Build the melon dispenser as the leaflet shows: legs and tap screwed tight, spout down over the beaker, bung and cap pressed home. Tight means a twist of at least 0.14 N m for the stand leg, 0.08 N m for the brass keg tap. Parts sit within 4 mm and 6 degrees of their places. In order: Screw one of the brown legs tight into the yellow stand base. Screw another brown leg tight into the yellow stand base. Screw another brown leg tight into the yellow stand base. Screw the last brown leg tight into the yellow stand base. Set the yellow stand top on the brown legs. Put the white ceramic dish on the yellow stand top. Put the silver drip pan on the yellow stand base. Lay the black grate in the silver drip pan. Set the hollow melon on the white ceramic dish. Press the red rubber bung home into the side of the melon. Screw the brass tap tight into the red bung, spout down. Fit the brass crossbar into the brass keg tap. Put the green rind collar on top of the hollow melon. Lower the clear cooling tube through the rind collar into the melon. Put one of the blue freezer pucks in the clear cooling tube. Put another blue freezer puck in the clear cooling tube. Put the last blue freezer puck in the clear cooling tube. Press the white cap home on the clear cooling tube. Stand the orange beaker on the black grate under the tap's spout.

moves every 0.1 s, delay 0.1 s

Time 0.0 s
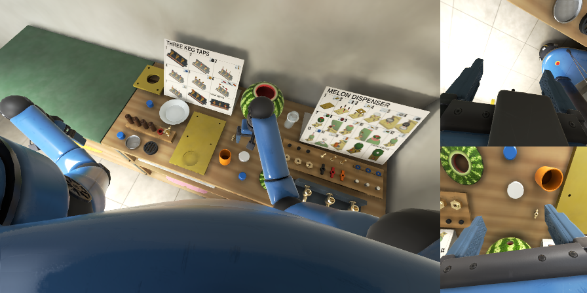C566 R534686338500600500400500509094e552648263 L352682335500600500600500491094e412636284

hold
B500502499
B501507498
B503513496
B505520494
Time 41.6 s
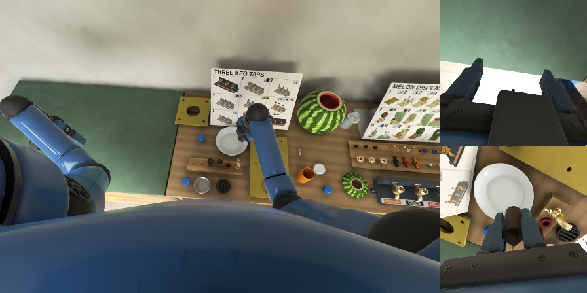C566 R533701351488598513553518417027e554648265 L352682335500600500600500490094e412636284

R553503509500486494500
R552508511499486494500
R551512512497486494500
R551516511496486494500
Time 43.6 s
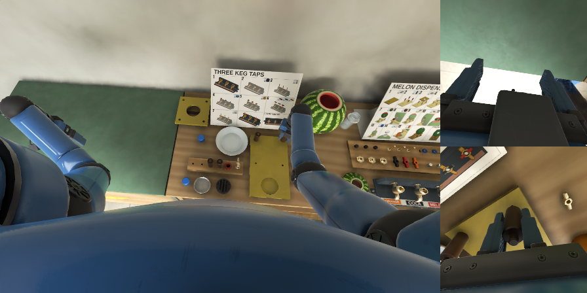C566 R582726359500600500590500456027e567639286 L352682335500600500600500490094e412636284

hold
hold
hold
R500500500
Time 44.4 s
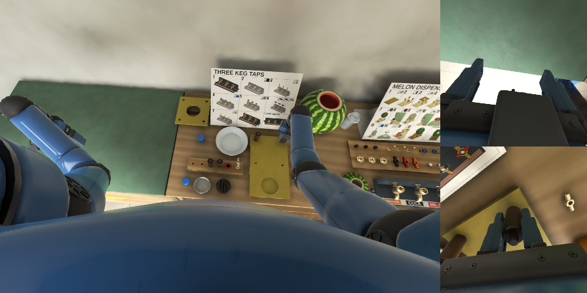C566 R583727360500600500590500456027e567638288 L352682336500600500600500490094e412636284

R500509500
hold
R499509498500500500500
R499508498
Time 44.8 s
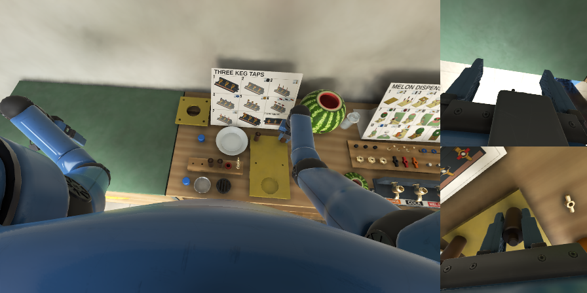C566 R583728361501600501590499456028e567638289 L352682336500600500600500490094e412636285

hold
R499506498
R499501498
R499494497
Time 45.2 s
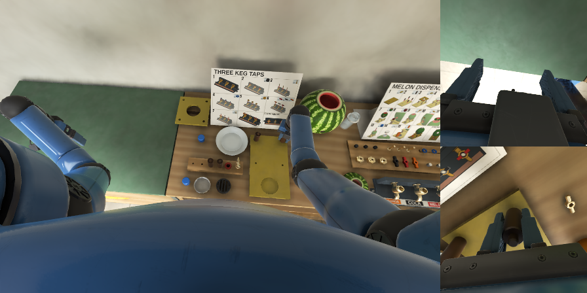C566 R583728361501600501590499456027e567638288 L352682336500600500600500490094e412636285

R500487498
R500483499
R498483497
R498484496
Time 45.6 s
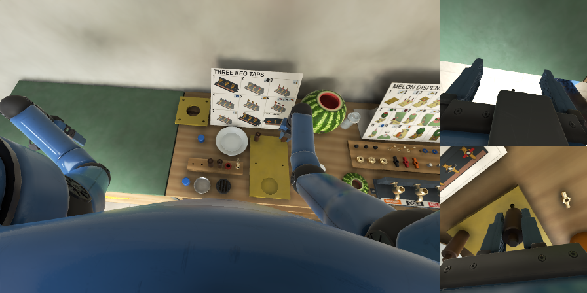C566 R582722359501600501590500456027e566640284 L352682335500600500600500490094e412636284

R499490498
hold
hold
hold
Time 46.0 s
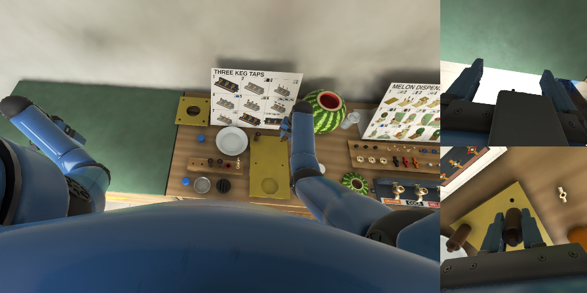C566 R582719359501600501590500456027e566641282 L352682335500600500600500490094e412636284

hold
R501505502502500499500
R502511505503500498500
R501513505503500499500
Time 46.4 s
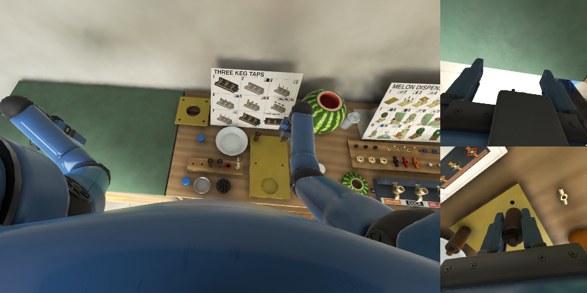C566 R582722360502600503590499456027e566641283 L352682336500600500600500490094e412636284

R501512504503500499500
R501511502
R500509500
hold
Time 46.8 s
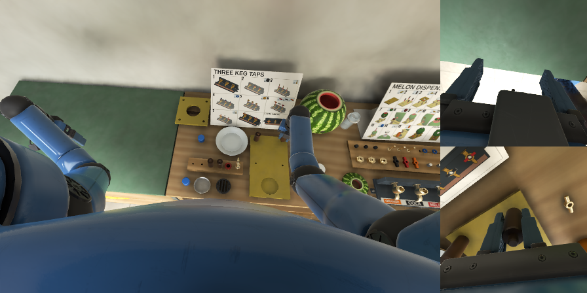C566 R582727361503600505590500456027e566640284 L352682335500600500600500490094e412636284

hold
hold
R500500500
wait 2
R500500500
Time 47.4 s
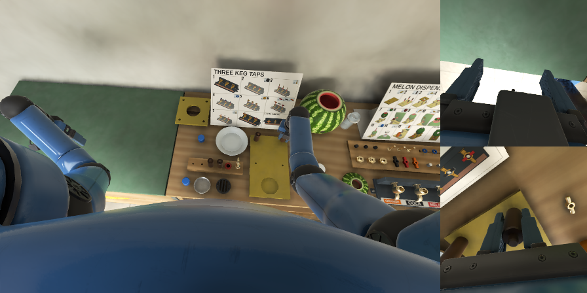C566 R582727361503600505590500456027e566640284 L352682335500600500600500490094e412636284

R500501500
R500503500
R500506500
R500507500
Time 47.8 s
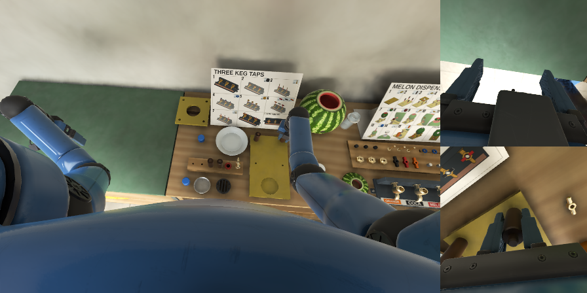C566 R582729361503600505590500456027e566639285 L352682335500600500600500490094e412636284

R500506500
R500503500
hold
hold
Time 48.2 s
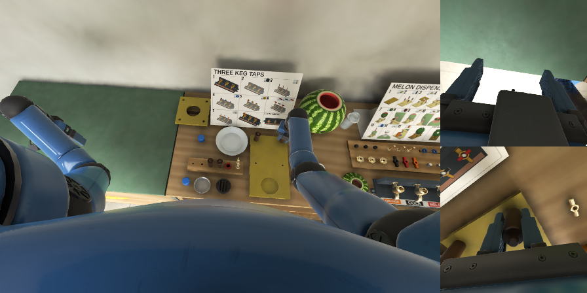C566 R583730361503600506590500456027e566639286 L352682336500600500600500490094e412636284

hold
R500502500500500500518
hold
hold
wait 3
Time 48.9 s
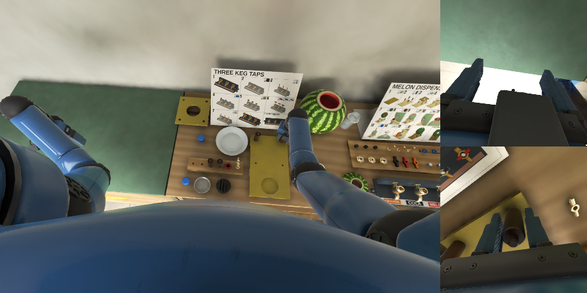C566 R582730361503600505590500456045e566639286 L352682335500600500600500490094e412636284

hold
hold
R500499499499500500500
R500498499498500501500
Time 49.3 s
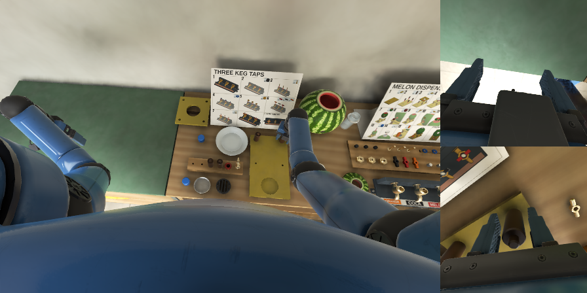C566 R582730361503600505590499456045e566639287 L352682336500600500600500490094e412636284

R500497499497500502500
R500498499496500502500
R500499500497499502477
R500499500499498501500
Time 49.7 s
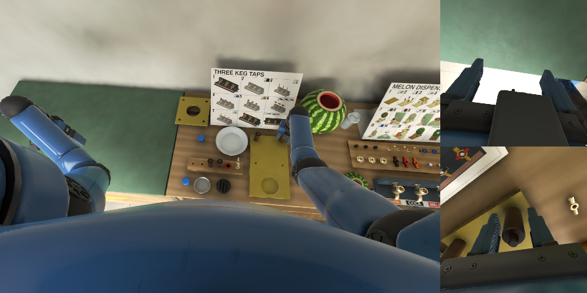C566 R582730361500600500590500457045e567637290 L352682335500600500600500490094e412636284

R500499499
hold
R500500500500513500500
R500500500500537500500
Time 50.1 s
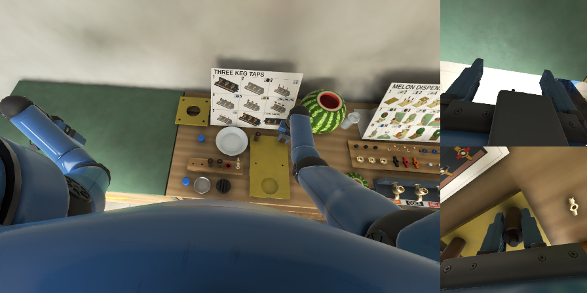C566 R582729361500600500587500451027e567637290 L352682335500600500600500490094e412636284

R500500500500553500500
R500500500500557500494
R500500500500558500500
R500500500500558500500
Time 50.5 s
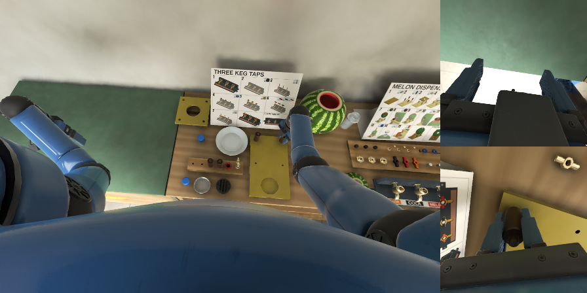C566 R582730361500600500520500402027e567637290 L352682335500600500600500490094e412636284

R500500500500558500500
R500500500500558500500
R500500500500558500500
R500500500500559500500
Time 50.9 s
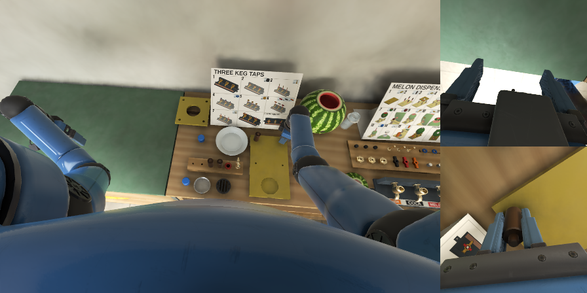C566 R582730361500600500436500423027e567637290 L352682335500600500600500490094e412636284

R500500500500559500500
R500500500500558500500
R500500500500558500500
R500500500500558500500
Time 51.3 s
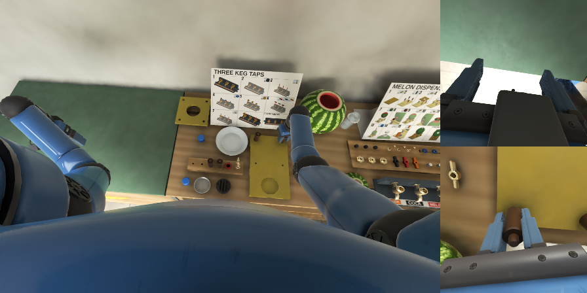C566 R582730360500600500400500491027e567637290 L352682335500600500600500490094e412636284

R500500500500558500500
R500500500500558500500
R500500500500558500500
R500500500500558500500
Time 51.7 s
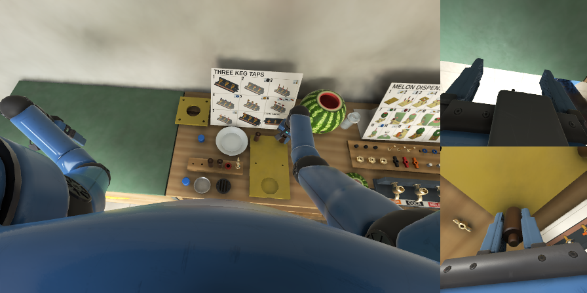C566 R582730360500600500431500572027e567637290 L352682335500600500600500490094e412636284

R500500500500558500500
R501500500500558500500
R501500500500558500500
R501500500500559500500
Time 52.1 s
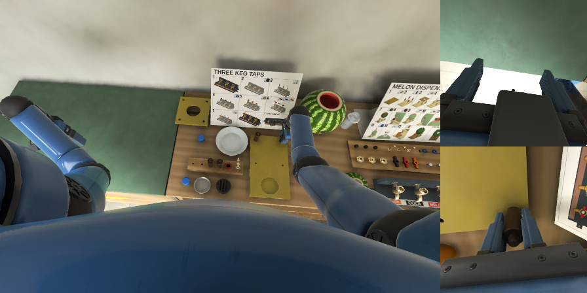C566 R582730361500600500524500597027e568637290 L352682335500600500600500490094e412636284

R500500500500559500500
R500500500500558500500
R500500500500558500514
R500500500500558500509
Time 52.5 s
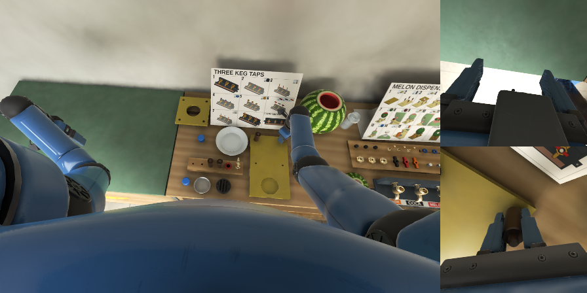C566 R582730361500600500591500542027e567637290 L352682335500600500600500490094e412636284

R500500500500545500500
R500500500500521500500
R500500500500491500500
R500499499500463500500
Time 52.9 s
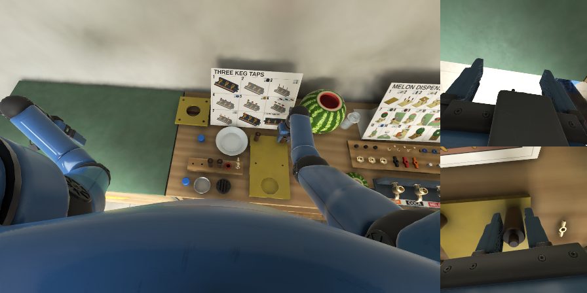C566 R582730361500600500600500505036e567637290 L352682335500600500600500490094e412636284

R500499499500447500500
R500500500500443500500
R500500500500442500500
R500500500500442500500
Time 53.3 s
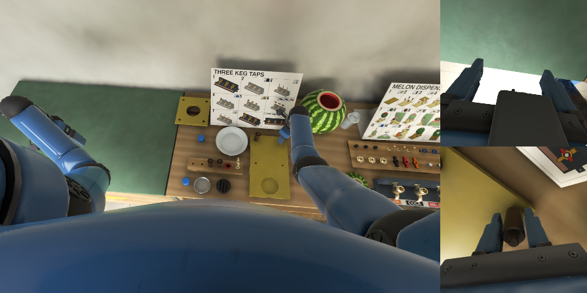C566 R582730361500600500558500582036e567637290 L352682335500600500600500490094e412636284

R500500500500442500500
R500499500500442500500
R500499499500442500500
R500500499500442500500
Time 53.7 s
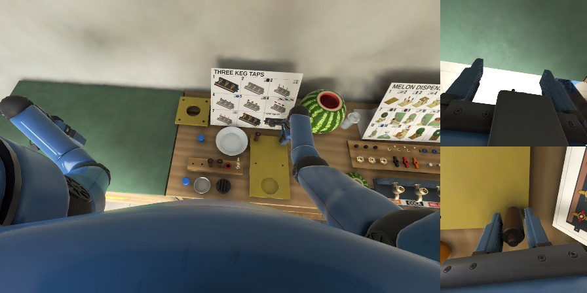C566 R582730360500600500472500596036e567637289 L352682335500600500600500490094e412636284

R501500500500442500500
R501500500500442500500
R500500500500442500500
R500500500500442500500
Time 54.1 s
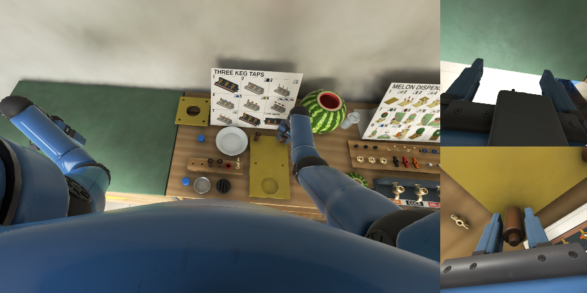C566 R582730361500600500413500549036e567637290 L352682335500600500600500490094e412636284

R500499500500441500500
R500499500500442499500
R500500500500442499500
R500500500500442500500
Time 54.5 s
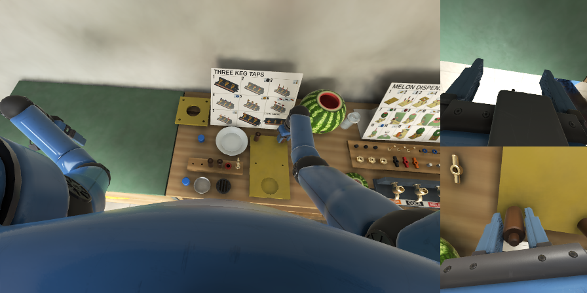C566 R582730361500600500412500452036e567637290 L352682335500600500600500490094e412636284

R500500500500442500500
R500500499500442500500
R500500499500442500500
R500499500500442500500
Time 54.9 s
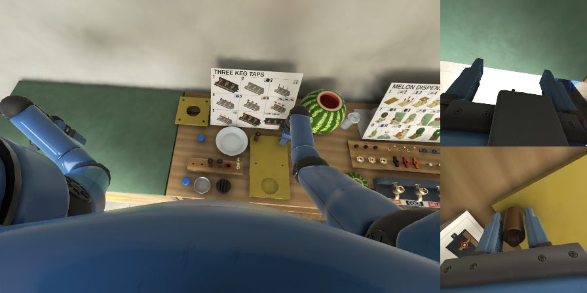C566 R582730360500600500472500404036e567637290 L352682335500600500600500490094e412636284

R500499500500442500500
R500500500500442500500
R500500500500442499486
R500500500500442499500
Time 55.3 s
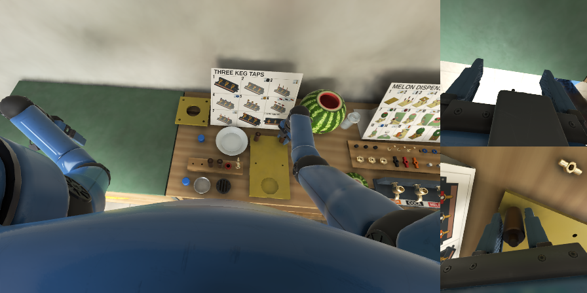C566 R582730361500600500566500425036e567637290 L352682335500600500600500490094e412636284

R500500499500455500500
R500499500500479500500
R500500500500495500500
hold
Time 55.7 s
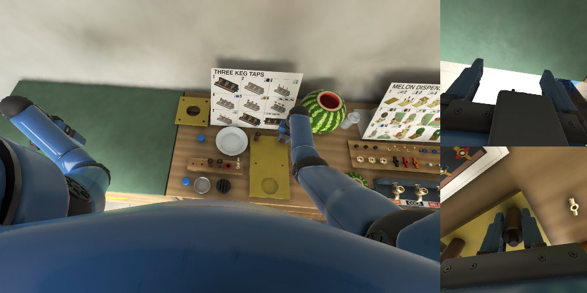C566 R582730361500600500591500458027e567637290 L352682335500600500600500490094e412636284

hold
R500500500500500500494
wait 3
R500500500500504500500
R500500500500525500500
R500500500500547500500
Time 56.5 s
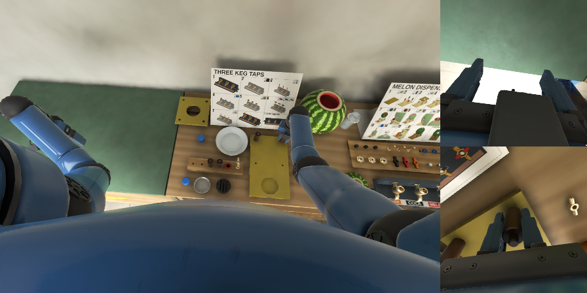C566 R582730361500600500587500451027e567637290 L352682335500600500600500490094e412636284

R500500500500556500500
R500500500500558500500
R500500500500558500500
R500500500500558500500
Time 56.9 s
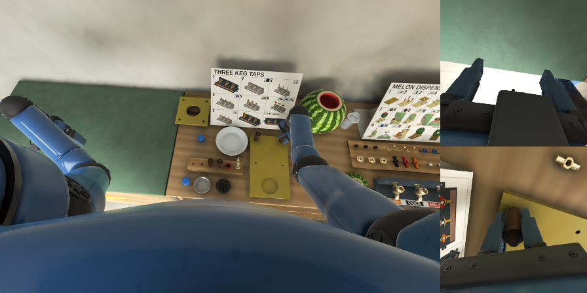C566 R582730361500600500520500402027e567636290 L352682335500600500600500490094e412636284

R500500500501558500500
R500500500501558500500
R500500500500558500500
R500500500500559500500
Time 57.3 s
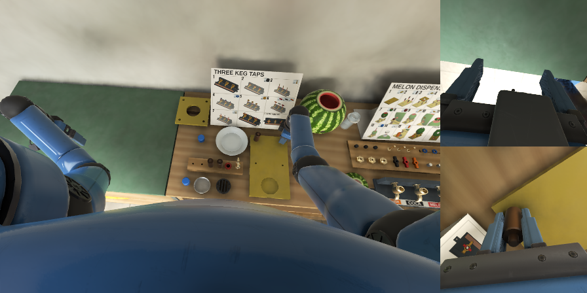C566 R582730360500600500445500416027e567637290 L352682335500600500600500490094e412636284

R500500500501559500500
R500500500501558500500
R500500500500558500500
R500500500500558500500
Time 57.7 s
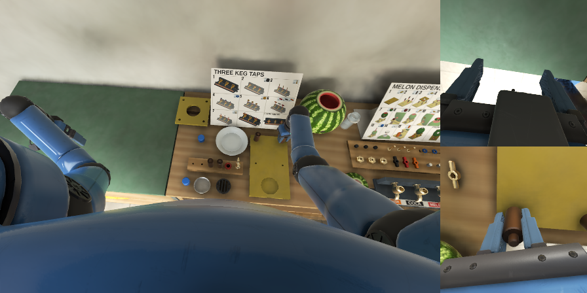C566 R582730360500600500400500491027e567637290 L352682335500600500600500490094e412636284

R500500500501558500500
R500500500500558500500
R500500500500558500500
R500500500501558500500
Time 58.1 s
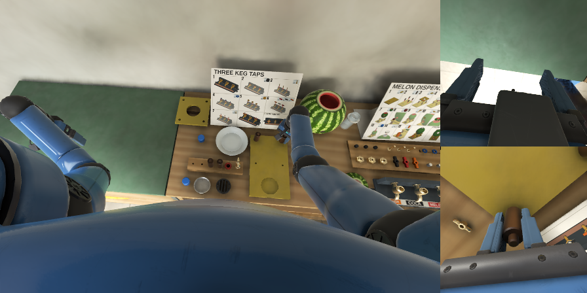C566 R582730360500600500439500579027e567637290 L352682335500600500600500490094e412636284

R500500500500559500500
R500500500500559500500
R500500500500558500500
R500500500500558500500
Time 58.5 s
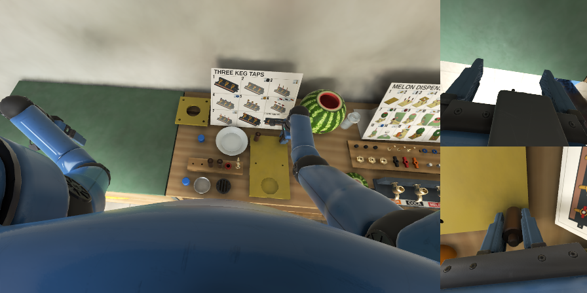C566 R582730361500600500524500597027e567636290 L352682335500600500600500490094e412636284

R500500500500558500500
R500500500500558500514
R500500500500558500509
R500500500500554500500
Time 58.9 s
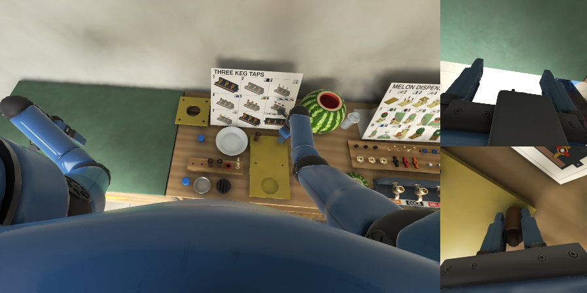C566 R582730361500600500591500542027e567636290 L352682335500600500600500490094e412636284

R500500500500534500500
R500500500500508500500
R500499500500477500500
R500499500500452500500
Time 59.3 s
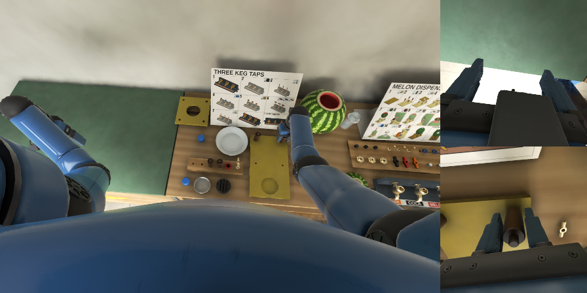C566 R582730361500600500600500504036e567636290 L352682335500600500600500490094e412636284

R500500499500443500500
R500500499500442500500
R501500500500442500500
R501500500500442500500
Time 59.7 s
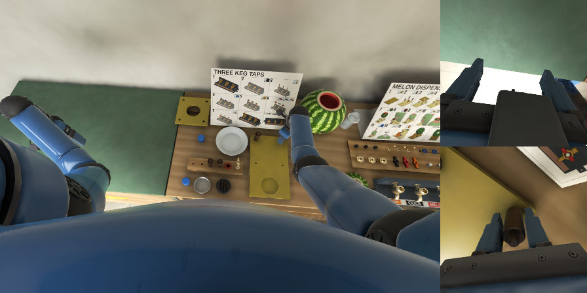C566 R582730360500600500558500582036e567636290 L352682335500600500600500490094e412636284

R500499500500442500500
R500499500500441500500
R500500500500441500500
R500500500500442500500
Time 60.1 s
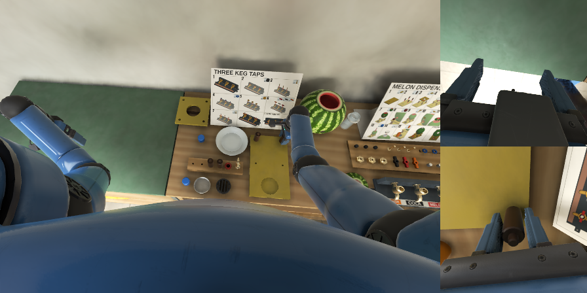C566 R582730361500600500472500596036e567636290 L352682335500600500600500490094e412636284

R500500500500442500500
R500500500500442500500
R500499499500442500500
R500499500500442500500
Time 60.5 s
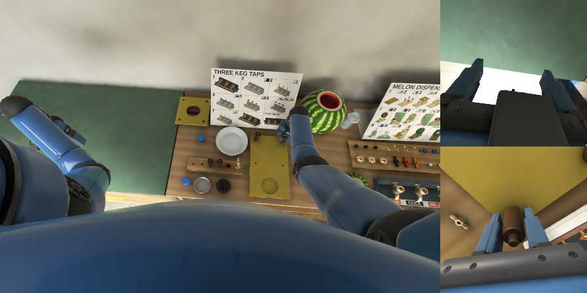C566 R582730361500600500412500548036e568636290 L352682335500600500600500490094e412636284

R500500500500442500500
R500500500500442500500
R500500499500442500500
R500500500500442499500
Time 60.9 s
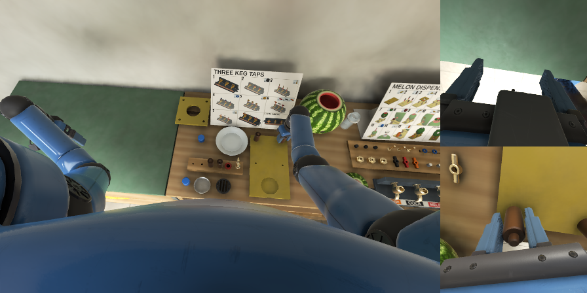C566 R582730361500600500413500451036e568636290 L352682335500600500600500490094e412636284

R500500500500442499500
R500499500500442500500
R500499500500442500500
R500500499500442500500
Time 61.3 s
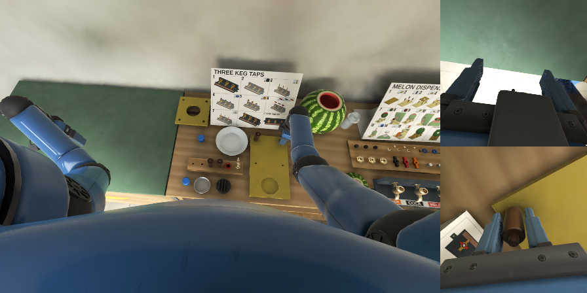C566 R582730361500600500483500401036e567636290 L352682335500600500600500490094e412636284

R500500499500442500500
R500500500500442500486
R500500500500442500500
R500500500500446500500
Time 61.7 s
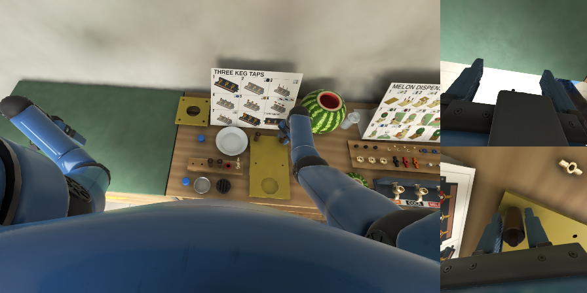C566 R582730361500600500567500425036e567636290 L352682335500600500600500490094e412636284

R500499500500467500500
R500499500500489500500
hold
hold
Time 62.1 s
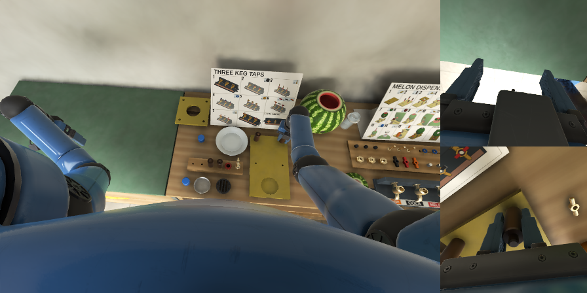C566 R582730360500600500591500458027e567636290 L352682335500600500600500490094e412636284

R500499500500500500494
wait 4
R500498500
hold
hold
R500498500500525500500
R500498500500550500500
R500498500500557500500
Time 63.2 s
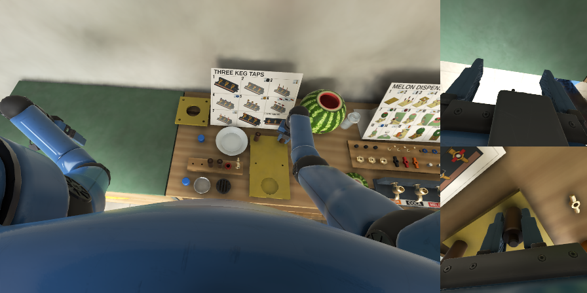C566 R582730360500600500576500435027e567637290 L352682335500600500600500490094e412636284

R500498500500558500500
R500498500500559500500
R500498500500558500500
R500498500500558500500
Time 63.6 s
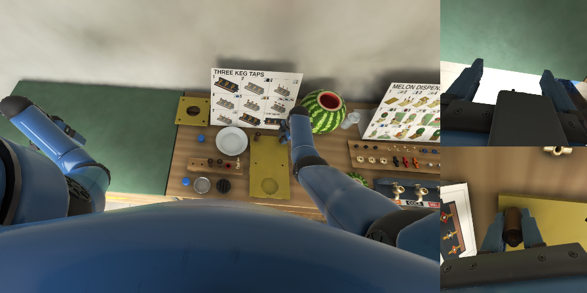C566 R582730360500600500498500400027e567637290 L352682335500600500600500490094e412636284

R500498500500558500500
R500498500500558500500
R500498500500558500500
R500498500500558500500
